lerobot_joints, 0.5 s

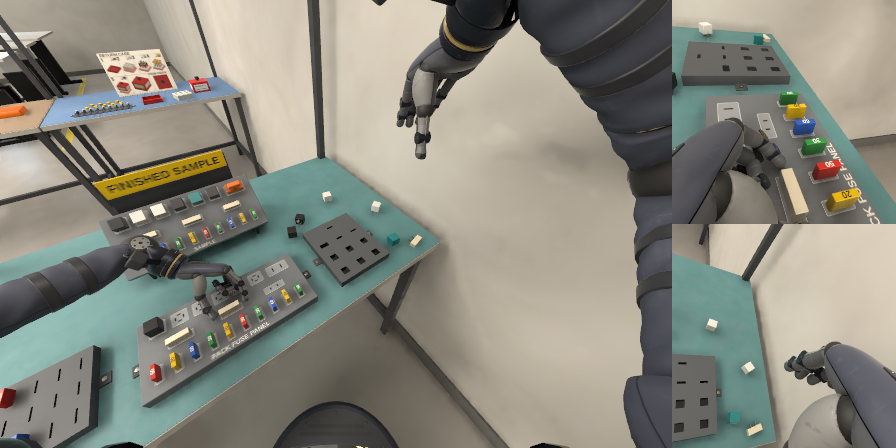R joints 105 33 -59 106 -104 111 -115, 494 -123 399, 0 0 -100, 100 0 0, 96, tips 15 -12 123, 21 106 124, 4 106 125, -13 107 122, -28 104 102. L joints 49 73 -70 99 136 -65 -37, 370 253 43, -58 -42 -70, -58 81 -1, 37, tips 15 -11 125, 15 -82 125, 6 -44 74, -10 -41 64, -22 -39 58. Torso joints 689. Base. Head 0 45. Camera 131 0 553, 71 0 -71, 0 -100 0
{"right_j1.pos": 104.8, "right_j2.pos": 33.4, "right_j3.pos": -59.5, "right_j4.pos": 105.9, "right_j5.pos": -103.9, "right_j6.pos": 111.5, "right_j7.pos": -115.2, "right_grip.pos": 100, "right_thumb_x.pos": 15.0, "right_thumb_y.pos": -12.0, "right_thumb_z.pos": 123.1, "right_index_x.pos": 21.1, "right_index_y.pos": 105.7, "right_index_z.pos": 124.2, "right_middle_x.pos": 4.0, "right_middle_y.pos": 106.2, "right_middle_z.pos": 125.3, "right_ring_x.pos": -12.5, "right_ring_y.pos": 106.7, "right_ring_z.pos": 121.6, "right_little_x.pos": -28.2, "right_little_y.pos": 104.4, "right_little_z.pos": 102.2, "left_j1.pos": 48.6, "left_j2.pos": 73.4, "left_j3.pos": -70.4, "left_j4.pos": 98.8, "left_j5.pos": 136.0, "left_j6.pos": -65.3, "left_j7.pos": -37.1, "left_grip.pos": 39, "left_thumb_x.pos": 15.1, "left_thumb_y.pos": -10.6, "left_thumb_z.pos": 124.7, "left_index_x.pos": 14.9, "left_index_y.pos": -82.2, "left_index_z.pos": 125.4, "left_middle_x.pos": 6.3, "left_middle_y.pos": -43.8, "left_middle_z.pos": 74.0, "left_ring_x.pos": -9.9, "left_ring_y.pos": -40.9, "left_ring_z.pos": 63.9, "left_little_x.pos": -21.5, "left_little_y.pos": -39.4, "left_little_z.pos": 58.3, "t1.pos": 689.2, "forward.pos": 0.0, "left.pos": 0.0, "turn_left.pos": 0.0, "pan.pos": 0.1, "tilt.pos": 45.0}

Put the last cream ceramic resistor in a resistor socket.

{"right_j1.pos": 104.8, "right_j2.pos": 33.4, "right_j3.pos": -59.5, "right_j4.pos": 105.9, "right_j5.pos": -103.9, "right_j6.pos": 111.5, "right_j7.pos": -115.2, "right_grip.pos": 100, "right_thumb_x.pos": 14.9, "right_thumb_y.pos": -11.9, "right_thumb_z.pos": 123.1, "right_index_x.pos": 21.1, "right_index_y.pos": 105.6, "right_index_z.pos": 124.2, "right_middle_x.pos": 3.9, "right_middle_y.pos": 106.2, "right_middle_z.pos": 125.3, "right_ring_x.pos": -12.6, "right_ring_y.pos": 106.7, "right_ring_z.pos": 121.6, "right_little_x.pos": -28.2, "right_little_y.pos": 104.3, "right_little_z.pos": 102.2, "left_j1.pos": 51.5, "left_j2.pos": 75.8, "left_j3.pos": -67.8, "left_j4.pos": 102.3, "left_j5.pos": 136.5, "left_j6.pos": -67.7, "left_j7.pos": -31.9, "left_grip.pos": 39, "left_thumb_x.pos": 15.0, "left_thumb_y.pos": -10.7, "left_thumb_z.pos": 124.7, "left_index_x.pos": 14.9, "left_index_y.pos": -82.4, "left_index_z.pos": 125.4, "left_middle_x.pos": 6.3, "left_middle_y.pos": -43.9, "left_middle_z.pos": 73.5, "left_ring_x.pos": -9.9, "left_ring_y.pos": -39.9, "left_ring_z.pos": 65.7, "left_little_x.pos": -20.7, "left_little_y.pos": -39.5, "left_little_z.pos": 58.9, "t1.pos": 689.2, "forward.pos": 0.0, "left.pos": 0.0, "turn_left.pos": 0.0, "pan.pos": 0.1, "tilt.pos": 45.0}
